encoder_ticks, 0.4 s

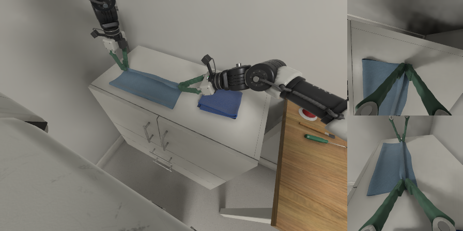R joints 113 3 -91 65 -32 16 -120, 650 218 827, 0 84 -54, 100 4 6, 2. L joints -23 140 22 77 -48 32 40, 642 548 822, 0 0 -100, 100 8 0, 2. Torso joints 297. Camera 222 34 1276, 50 26 -83, 47 -88 0
3329,2082,1012,2792,1681,2235,680,2,1792,3642,2298,2928,1499,2417,2502,2,297

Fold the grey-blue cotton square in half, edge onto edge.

3325,2094,1015,2825,1681,2215,687,32,1809,3628,2295,2959,1494,2400,2507,32,297
